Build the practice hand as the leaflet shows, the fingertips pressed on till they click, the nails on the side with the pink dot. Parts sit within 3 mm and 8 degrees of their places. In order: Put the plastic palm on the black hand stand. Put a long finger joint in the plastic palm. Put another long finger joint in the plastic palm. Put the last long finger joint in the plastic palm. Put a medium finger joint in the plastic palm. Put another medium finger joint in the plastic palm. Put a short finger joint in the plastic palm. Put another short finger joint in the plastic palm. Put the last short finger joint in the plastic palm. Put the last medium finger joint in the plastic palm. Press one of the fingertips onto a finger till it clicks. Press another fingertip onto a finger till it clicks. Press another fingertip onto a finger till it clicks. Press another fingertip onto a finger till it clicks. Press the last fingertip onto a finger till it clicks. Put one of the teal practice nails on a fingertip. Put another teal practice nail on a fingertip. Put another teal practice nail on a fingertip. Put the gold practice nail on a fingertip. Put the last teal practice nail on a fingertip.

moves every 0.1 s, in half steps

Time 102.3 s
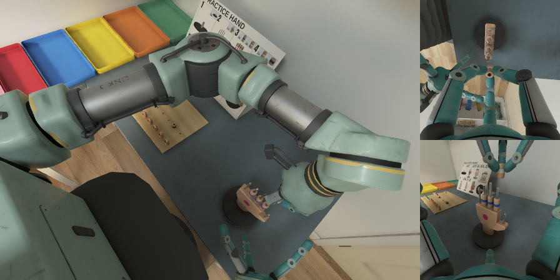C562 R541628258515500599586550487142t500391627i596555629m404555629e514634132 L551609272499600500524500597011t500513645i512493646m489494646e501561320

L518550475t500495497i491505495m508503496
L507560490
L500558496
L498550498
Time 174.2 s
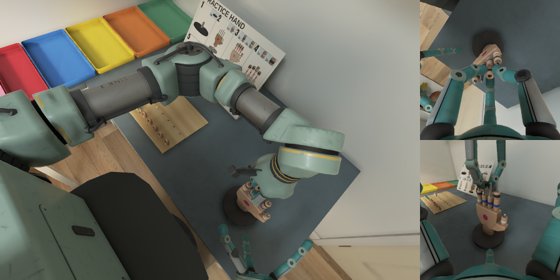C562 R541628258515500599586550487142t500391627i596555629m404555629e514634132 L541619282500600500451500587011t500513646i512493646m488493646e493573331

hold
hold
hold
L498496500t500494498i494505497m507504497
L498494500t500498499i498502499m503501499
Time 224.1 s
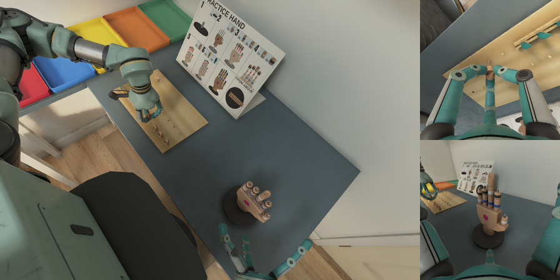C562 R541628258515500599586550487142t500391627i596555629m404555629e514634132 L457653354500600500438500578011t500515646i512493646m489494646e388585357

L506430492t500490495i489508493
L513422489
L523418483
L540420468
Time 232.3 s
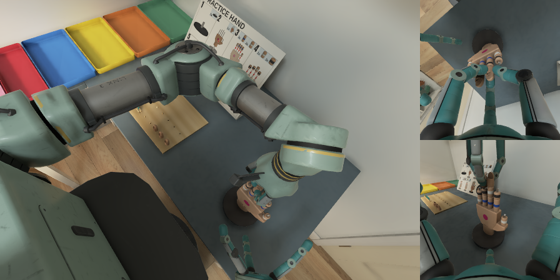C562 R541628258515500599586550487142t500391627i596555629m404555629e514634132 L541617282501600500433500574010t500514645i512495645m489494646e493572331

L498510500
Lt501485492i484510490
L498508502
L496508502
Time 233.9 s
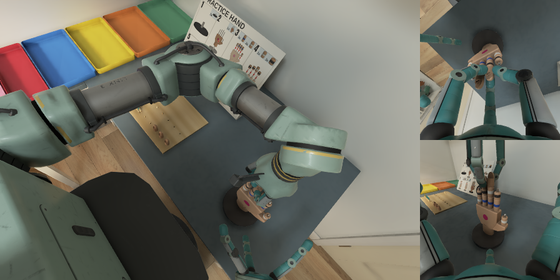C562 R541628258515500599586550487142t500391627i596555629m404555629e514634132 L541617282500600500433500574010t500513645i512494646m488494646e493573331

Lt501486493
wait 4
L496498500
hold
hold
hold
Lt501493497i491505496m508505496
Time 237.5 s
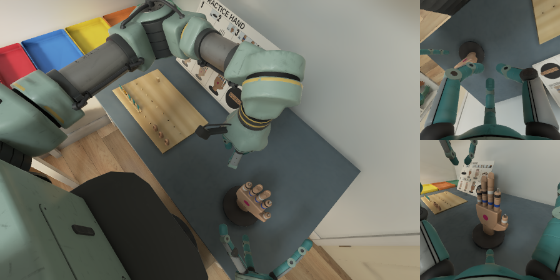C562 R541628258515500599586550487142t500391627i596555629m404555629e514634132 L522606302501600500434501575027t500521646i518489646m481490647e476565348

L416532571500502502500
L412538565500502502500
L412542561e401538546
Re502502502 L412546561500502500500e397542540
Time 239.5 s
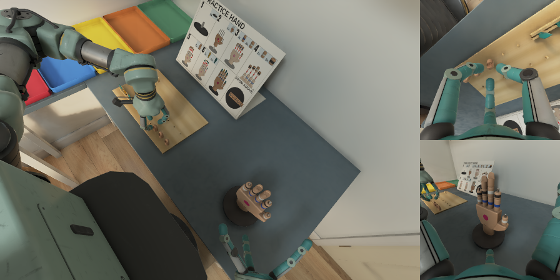C562 R541628258515500599586550487142t500391627i596555629m404555629e515634132 L462653346500600500438501578027t500521646i518489646m481490647e394585359

L502516496
hold
hold
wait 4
L500498496
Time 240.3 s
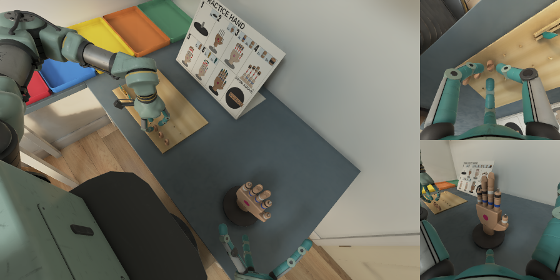C562 R541628258515500599586550487142t500391627i596555629m404555629e515634132 L463654346501600500438501578027t500521646i518489646m481490647e394587359

hold
hold
hold
L500500500
L502504500
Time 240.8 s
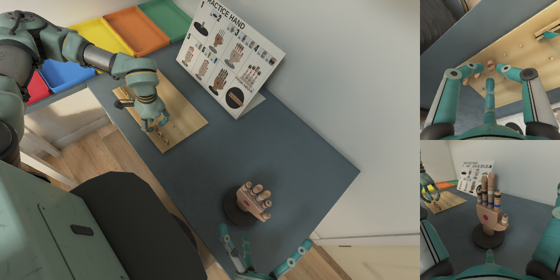C562 R541628258515500599586550487142t500391627i596555629m404555629e515634132 L463655346501600500438501578027t500521646i518489646m481490647e394587359

L500512500
L498516500
L498520500
L498520500500500502500
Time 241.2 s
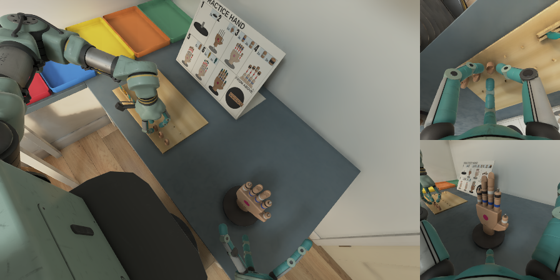C562 R541628258515500599586550487142t500391627i596555629m404555629e515634132 L463658346501600500438501578027t500521646i518489646m481490647e394588359

L498520500
L500516500
L500510500
L500504500
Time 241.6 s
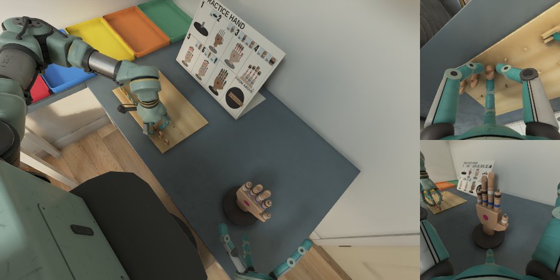C562 R541628258515500599586550487142t500391627i596555629m404555629e515634132 L463661347499600499438500578027t500521646i518489646m481490647e395590359

L498502498
hold
hold
hold
Lt500495500i496502500m504502500
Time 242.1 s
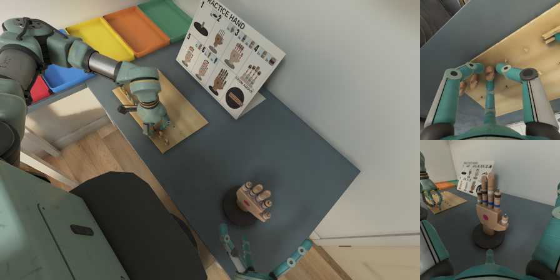C562 R541628258515500599586550487142t500391627i596555629m404555629e515634132 L463662347500600499438500578027t500521646i518489646m481490647e395590359

hold
Lt500495500i496502500m504502500
Lt500495500i496503500m504502500
Lt500495500i496503500m504502500
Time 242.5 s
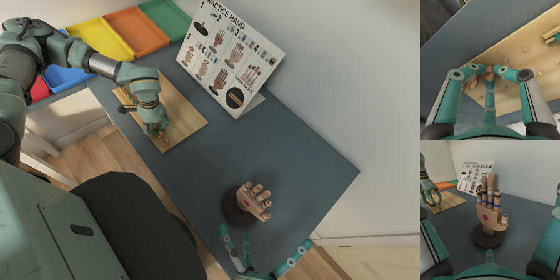C562 R541628258515500599586550487142t500391627i596555629m404555629e515634132 L463662347500600499438500578017t500516647i514492647m485492647e395590359

Lt500495500i496503500m504502500
Lt500499499i498501499m502501499
Lt500494496i491505495m508505495
Lt500488493i485509490m515509490
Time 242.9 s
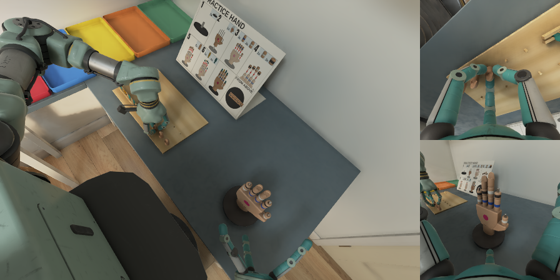C562 R541628258515500599586550487142t500391627i596555629m404555629e515634132 L463662347500600499438500578013t500514647i513493647m487493647e395590359

Lt500485492i481511488m519511488
Lm518510489
Lm518509489
hold
hold
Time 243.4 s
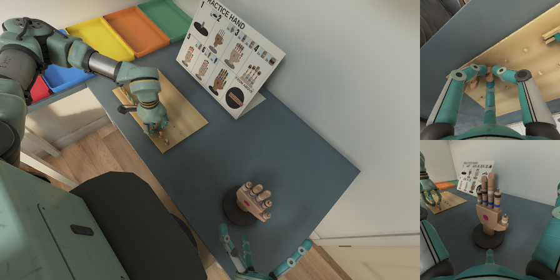C562 R541628258515500599586550487142t500391627i596555629m404555629e515634132 L463662347500600499438500578011t500513646i512493646m488494646e395590359

L498492498
L498488498
L498480498
L498472498
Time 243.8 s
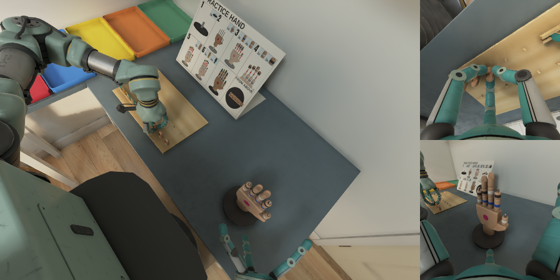C562 R541628258515500599586550487142t500391627i596555629m404555629e515634132 L463660346500600499438500578011t500513646i512493646m488494646e395589359

L500462500
L500452500
L500440496
L502430492
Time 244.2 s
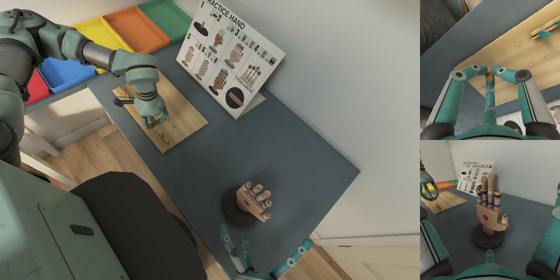C562 R541628258515500599586550487142t500391627i596555629m404555629e515634132 L463651346500600500438500578011t500513646i512493646m488494646e394586359

L511422489
L521416481e529468514
L536416466
L551418451
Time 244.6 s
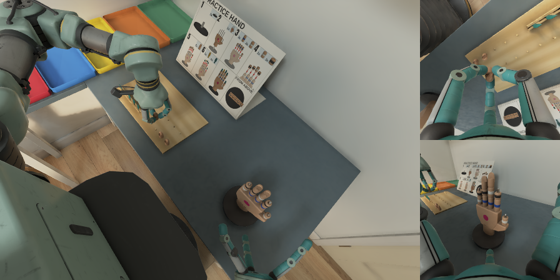C562 R541628258515500599586550487142t500391627i596555629m404555629e515633132 L468635342500600500438500578011t500513646i512493646m488494646e399580362

L570432444500498500500
L582444441
L586454437500496500500
L584458433
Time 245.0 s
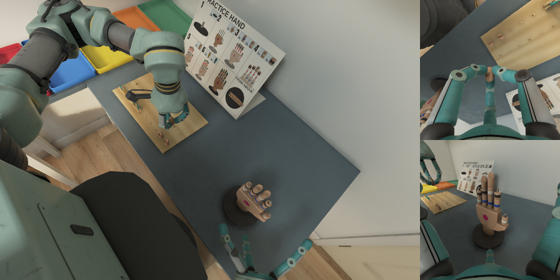C562 R541628258515500599586550487142t500391627i596555629m404555629e515633132 L483625331500600500436500577011t500513646i512493646m488494646e420578365

L584460431
L584460429500498500500
L584460435
L582460441500498500500
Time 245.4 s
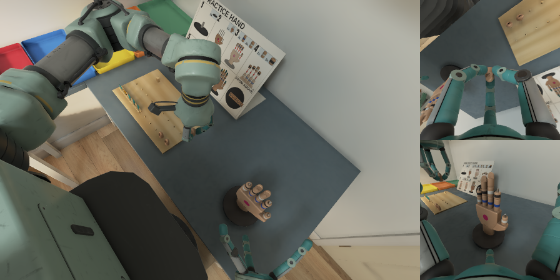C562 R541628258515500599586550487142t500391627i596555629m404555629e514633132 L499618319499600500435499576011t500513646i512493646m488494646e444576362

L582462443500498498500
L584464439
L584468435500498498500
L580472433
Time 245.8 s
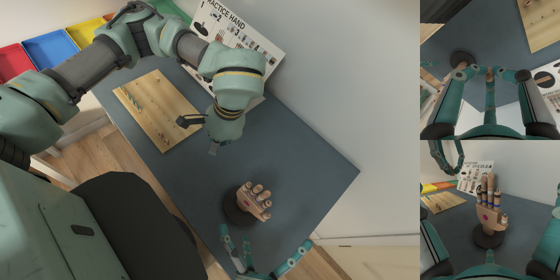C562 R541628258515500599586550487142t500391627i596555629m404555629e514633132 L515612307500600500434500575011t500513646i512493646m488494646e464571355

L572478436500498500500
L562482440
L554490441500498498500
L550496443
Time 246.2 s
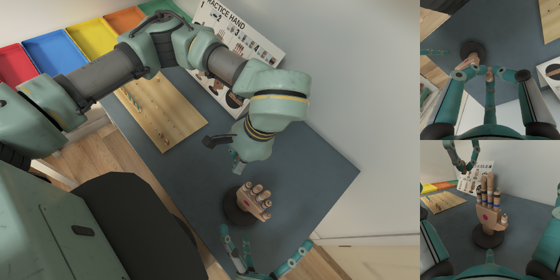C562 R541628258515500599585550487142t500391627i596555629m404555629e514633132 L528609296499600500433499575011t500513646i512493646m488494646e479568345

L545500447500498498500
L539502454
L530510464
L522518473i483511489m519508489
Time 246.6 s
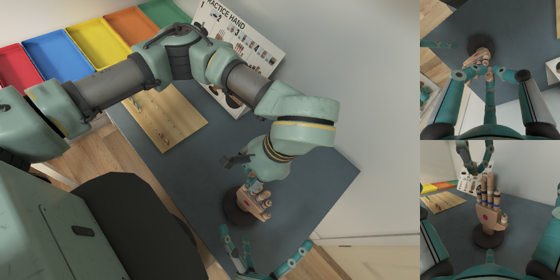C562 R541628258515500599585550487142t500391627i596555629m404555629e514633132 L535611287499600501433499574011t500513646i512493646m488494646e488568337

L513522485
L506522494
L500516498500498498500
L498510498
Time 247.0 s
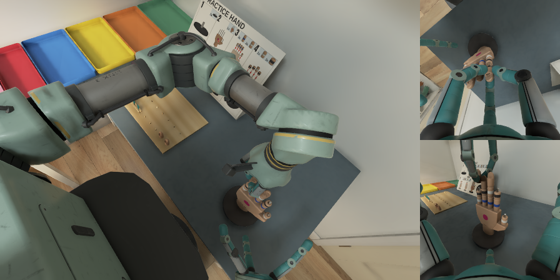C562 R541628258515500599586550487142t500391627i596555629m404555629e514633132 L537615286500600501433500574011t500513646i512494646m488493646e490571335

hold
hold
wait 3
L496498502
L494498502
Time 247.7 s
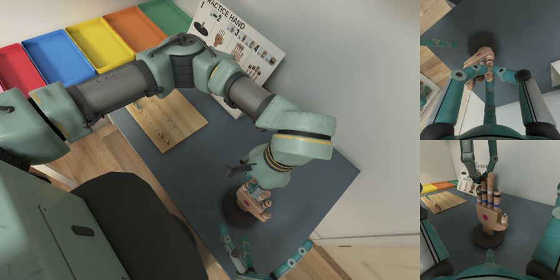C562 R541628258515500599586550487142t500391627i596555629m404555629e514633132 L537616286500600501432500574011t500513646i512494646m488493646e490572335

hold
L496498502
hold
Li482510488m518509489
hold
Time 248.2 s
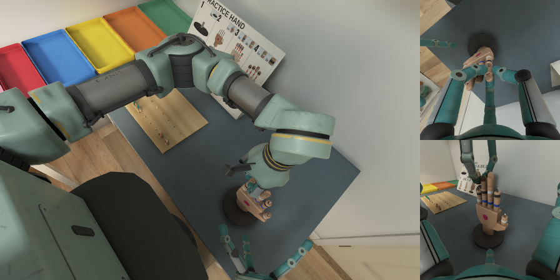C562 R541628258515500599586550487142t500391627i596555629m404555629e514633132 L537616286500600500432500574011t500513646i512494646m488493646e490572335

L498498500
L498502500
L498504498
L498506498
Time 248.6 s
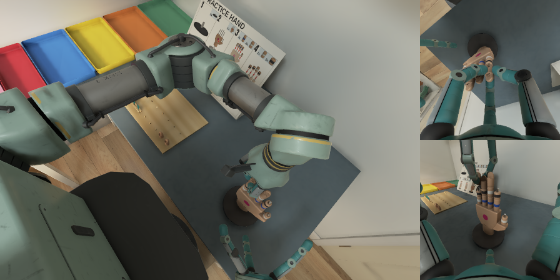C562 R541628258515500599586550487142t500391627i596555629m404555629e514633132 L537616286500600500432500574011t500513646i512493646m488493646e490572335

L498504500
L498504500
L496504500
L496504500
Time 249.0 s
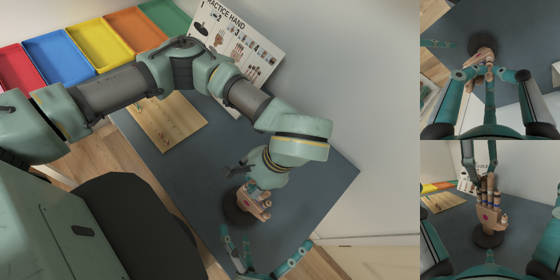C562 R541628258515500599586550487142t500391627i596555629m404555629e514633132 L537618286500600500432500574011t500513646i512493646m488493646e490573335

L496504500
hold
L498502500
L498504502
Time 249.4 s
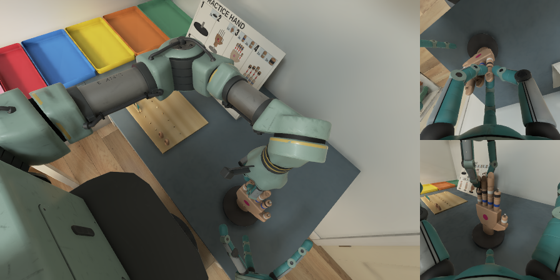C562 R541628258515500599586550487142t500391627i596555629m404555629e514633132 L537618286500600500432500574011t500513646i512493646m488493646e490574335

L498506502
L498498500
hold
hold
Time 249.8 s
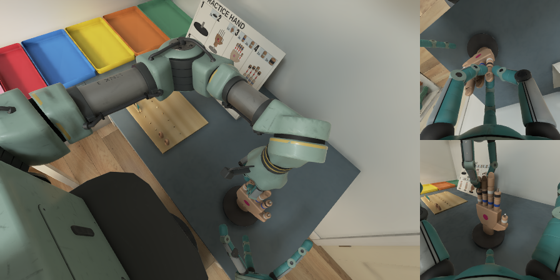C562 R541628258515500599586550487142t500391627i596555629m404555629e514633132 L537619286500600500432500574011t500513646i512494646m488493646e490574335

Li482509489m518510489
hold
hold
hold
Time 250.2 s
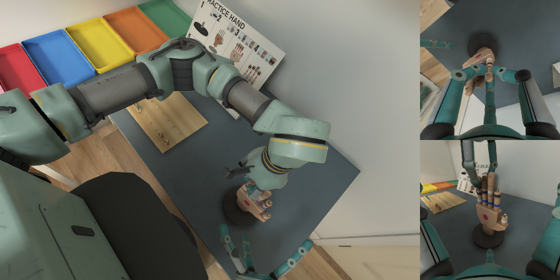C562 R541628258515500599586550487142t500391627i596555629m404555629e514633132 L537619286500600501432500574011t500513646i511493646m488493646e490574335

L496498502
L496500502
L496502502
hold
L496504500
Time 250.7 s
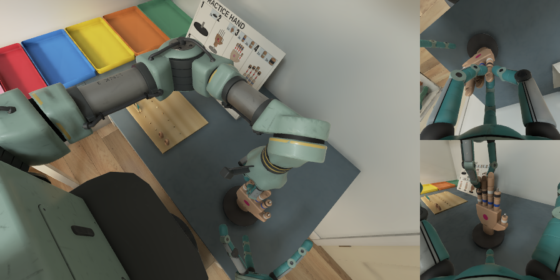C562 R541628258515500599586550487142t500391627i596555629m404555629e514633132 L537619286500600500432500574010t500513646i511493646m488493646e490574335

L496506502
L496508502
hold
L496506500
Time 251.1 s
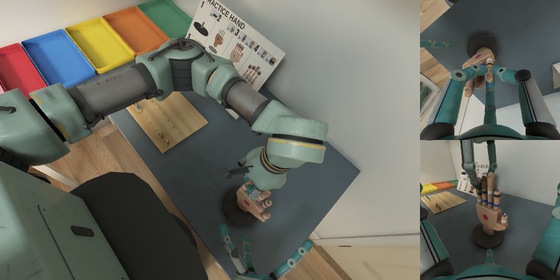C562 R541628258515500599586550487142t500391627i596555629m404555629e514633132 L537619286500600500432500574010t500512646i511493646m488494646e489575335

L496506500
L498508500
L498510500
hold
L498508500
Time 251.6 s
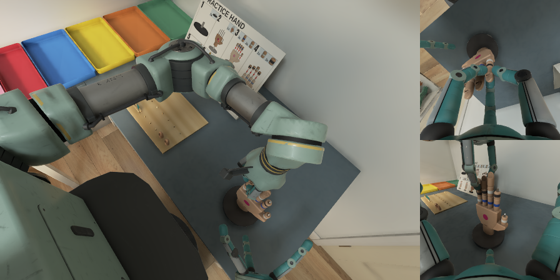C562 R541628258515500599586550487142t500391627i596555629m404555629e514633132 L537620286500600500432500574010t500513646i511493646m488494646e489575335

hold
L496506500
Li483510489m519508489
L496506500
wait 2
L498504500
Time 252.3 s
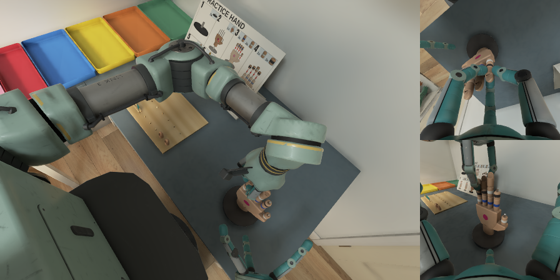C562 R541628258515500599586550487142t500391627i596555629m404555629e515633132 L537620286500600500432500574010t500512646i511493645m488493646e489576335

hold
L498502498
L498502500
L498500500
L500498500
L498498500
L498496500
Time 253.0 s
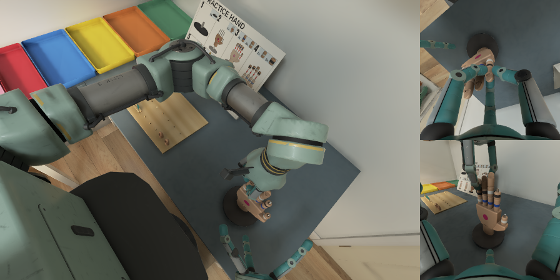C562 R541628258515500599586550487142t500391627i596555629m404555629e515633132 L537620286500600500432500574010t500513646i512493646m488493646e490575335

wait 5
L496496500
L496494502
hold
hold
L496496500
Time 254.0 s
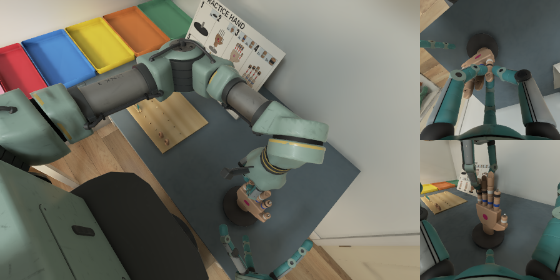C562 R541628258515500599586550487142t500391627i596555629m404555629e514633132 L537620286500600500432500574010t500512646i512493646m488493646e489575335

hold
hold
hold
L498498500
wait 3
Lt500490495i487508493m514507492
Lt500497499i495503498m505503498
Lt500501500i501500500m499500500
Lt500502500i502499500m498499500
Lt500503499i503498499m498498499
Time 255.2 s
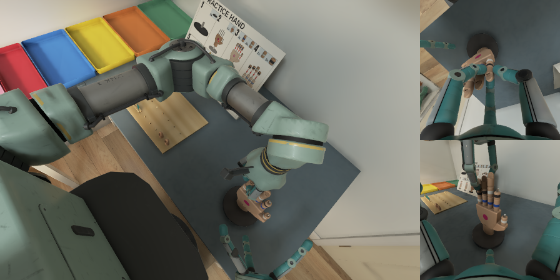C562 R541628258515500599586550487142t500391627i596555629m404555629e514633132 L537620286500600500432500574015t500515646i514492646m486492646e490575335

Lm498498499
Lt500502500
Lt500502501m498499501
Lt500502501i501499501
Lt500502501i502499501
Lt500502500
hold
Lt500501500
hold
L496496500t500502500i502499500m498499500
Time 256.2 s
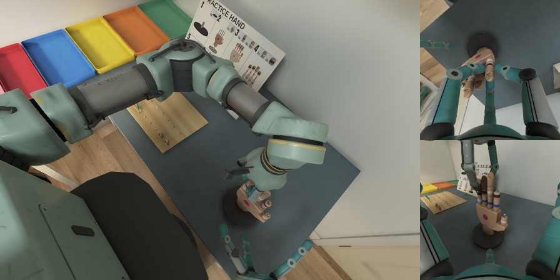C562 R541628258515500599586550487142t500391627i596555629m404555629e514633132 L537620286500600500432500574023t500520647i517490646m483490646e490575335

L498492500
L498484500
L496472502
L494460504
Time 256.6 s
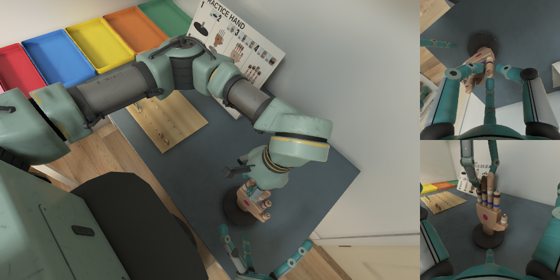C562 R541628258515500599586550487142t500391627i596555629m404555629e514633132 L537617286500600500432500574027t500522646i519489646m481489646e490573335

L496446504
L496436506500502500500
L485438519500508500500
L468450538500514500500
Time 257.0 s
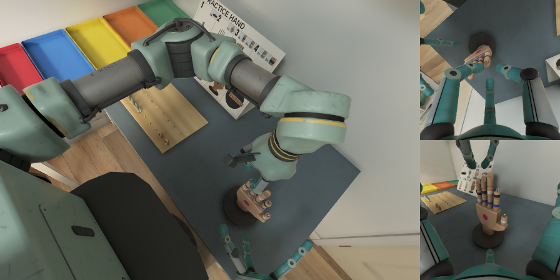C562 R541628258515500599586550487142t500391627i596555629m404555629e514633132 L536606288500600501435500576027t500522646i519489646m481489647e489565336

L450474559500524500500
L438494572498532500500
L430518572498538500500
L424532566500538500500
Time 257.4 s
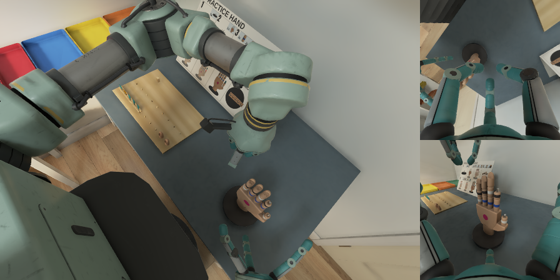C562 R541628258515500599586550487142t500391627i596555629m404555629e514633132 L524606301501600500452501588027t500522646i519489646m481489647e477563347

L418542557500538502500
L417542553502538502500
L417542549500540500500
L421542545500540500500
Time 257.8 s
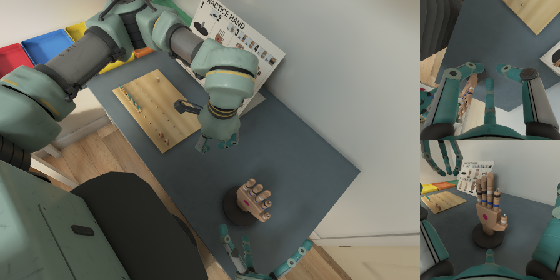C562 R541628258515500599586550487142t500391627i596555629m404555629e515633132 L509615311501600500476500597027t500522646i519489646m481489647e461567357

L423544547500538500500
L423548547500538500500
L421548547500538500500
L421546543500538500500
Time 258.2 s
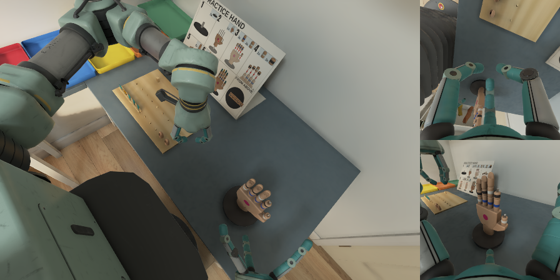C562 R541628258515500599586550487142t500391627i596555629m404555629e515633132 L495624320501600500501500600027t500522646i519489646m481489647e442572363

L423548543500538502500
L429550544500538502500
L435556540500536500500
L444558535502532500500
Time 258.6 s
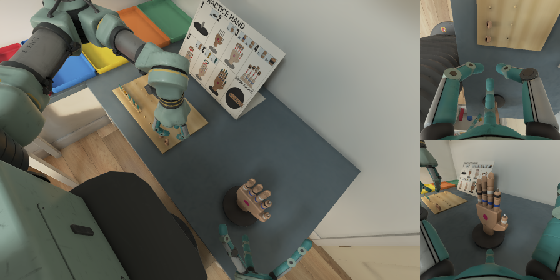C562 R541628258515500599586550487142t500391627i596555629m404555629e515633132 L482634328500600499525501597027t500522646i519489646m481489647e424575365

L454562527502522500500
L467562520
L477560513
L484554507500500500500
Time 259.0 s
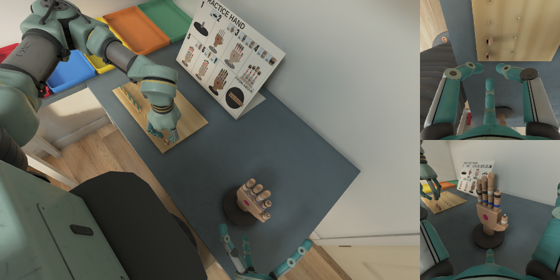C562 R541628258515500599586550487142t500391627i596555629m404555629e515633132 L476646332500600500532500595027t500522646i519489646m481489647e415580364

L490544503
L494536502
L498524500
L498516498
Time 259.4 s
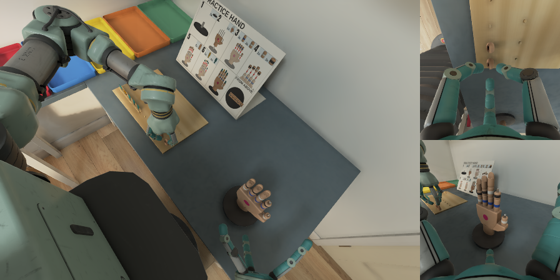C562 R541628258515500599586550487142t500391627i596555629m404555629e515633132 L475653332500600500532501595027t500522646i519489646m481489647e413584364

L500508498
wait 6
L500496498
hold
hold
hold
L498502498
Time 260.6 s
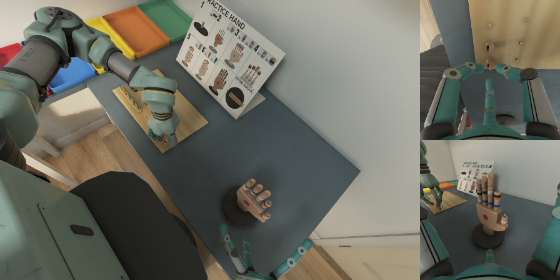C562 R541628258515500599586550487142t500391627i596555629m404555629e515633132 L475654332500600500532500595027t500522646i519489646m481489647e414585364

L498506498
L496512500
L496514500
L496520500
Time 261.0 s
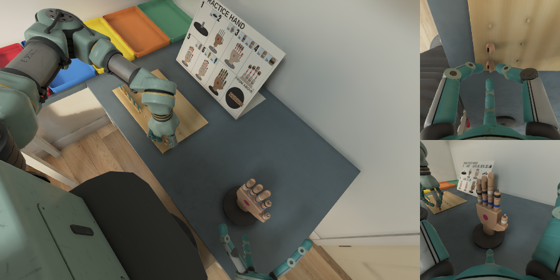C562 R541628258515500599586550487142t500391627i596555629m404555629e515633132 L475656332500600500532501595027t500522646i519489646m481489647e413586363

L498522500
L498522500
L498518500
L498512498502500498500
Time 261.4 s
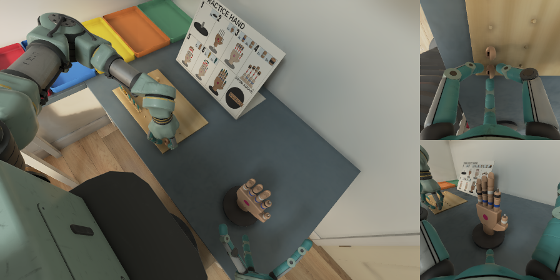C562 R541628258515500599586550487142t500391627i596555629m404555629e515633132 L475661333500600499532501595027t500522646i519489646m481489647e413588363

L498508498
hold
hold
hold
Lt500496500i497502500m503502500
